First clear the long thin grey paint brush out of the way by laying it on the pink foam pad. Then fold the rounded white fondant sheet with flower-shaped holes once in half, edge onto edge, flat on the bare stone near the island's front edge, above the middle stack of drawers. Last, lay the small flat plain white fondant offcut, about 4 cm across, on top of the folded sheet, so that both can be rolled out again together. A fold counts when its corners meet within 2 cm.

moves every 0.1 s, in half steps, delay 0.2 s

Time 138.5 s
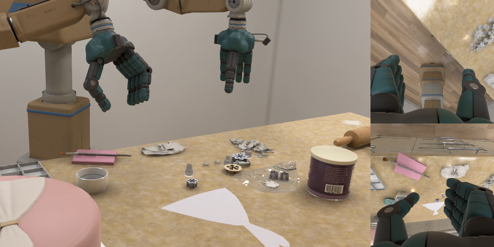C518 R463573535531591474583488555069t500451680i543546684m514546684r486546684l457546684e365537535 L547576626500600500478500402156t500597680i543407683m514407683r486407683l457407683e479508675

hold
hold
hold
hold
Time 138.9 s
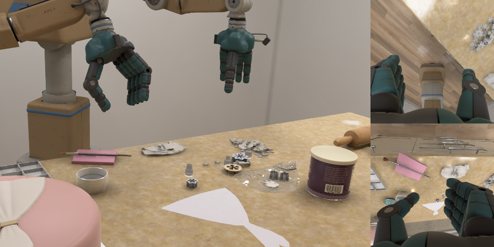C518 R463573535531591474583488555069t500451680i543546684m514546684r486546684l457546684e365537535 L547576626500600500478500402156t500597680i543407683m514407683r486407683l457407683e479508675

hold
hold
hold
hold
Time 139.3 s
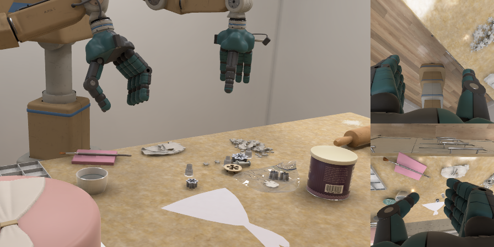C518 R463573535531591474583488555069t500451680i543546684m514546684r486546684l457546684e365537535 L547576626500600500478500402156t500597680i543407683m514407683r486407683l457407683e479508675

hold
hold
hold
hold
hold
hold
hold
hold
hold
hold
hold
hold
hold
hold
hold
hold
hold
hold
hold
hold
hold
hold
hold
hold
hold
hold
hold
hold
hold
hold
hold
hold
hold
hold
hold
hold
hold
hold
hold
hold
hold
hold
hold
hold
hold
hold
hold
hold
hold
L493496507
hold
hold
L491494507
hold
hold
L491496507
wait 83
done
